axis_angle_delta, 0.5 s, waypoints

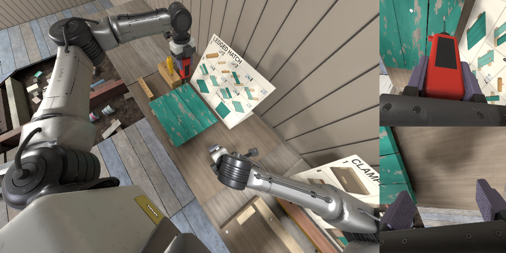R 337 -5 192, 25 19 -95, -24 -94 -25, 94. L 562 383 273, -4 -13 -99, 96 -27 0, 42. Base. Head 41 68. Camera 203 38 711, 28 25 -93, 66 -75 0

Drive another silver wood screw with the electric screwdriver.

right position: 0.0 0.0 0.0
left position: -0.1 0.5 -0.2; rotation: -0.69 0.40 -0.61 0.1; gripper: 3.1
base: 0.0 0.0 0.0
